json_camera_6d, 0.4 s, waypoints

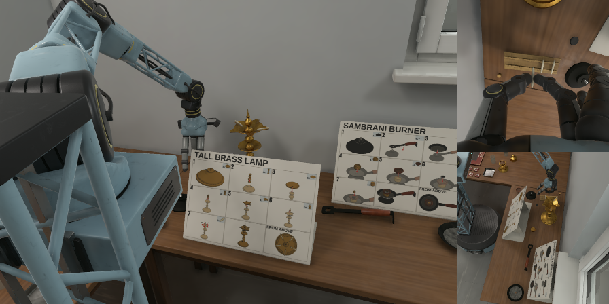R -122 8 1362, 7 86 51, -13 51 -85, 1, tips 0 -13 176, 30 109 168, 0 11 178, -30 109 168. Camera 805, -7 -86 -50
{"arm": {"position": [-0.122, 0.008, 1.362], "rotation": [0.989, 0.001, -0.148, -0.128, 0.511, -0.850], "gripper": 0.001, "thumb": [0.000, -0.013, 0.176], "index": [0.030, 0.109, 0.168], "middle": [0.000, 0.011, 0.178], "ring": [-0.030, 0.109, 0.168]}}

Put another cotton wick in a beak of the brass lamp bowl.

{"arm": {"position": [-0.105, -0.099, 1.283], "rotation": [0.999, -0.040, -0.005, 0.015, 0.498, -0.867], "gripper": 0.000, "thumb": [0.000, -0.010, 0.174], "index": [0.030, 0.109, 0.169], "middle": [0.000, 0.005, 0.176], "ring": [-0.030, 0.109, 0.169]}}
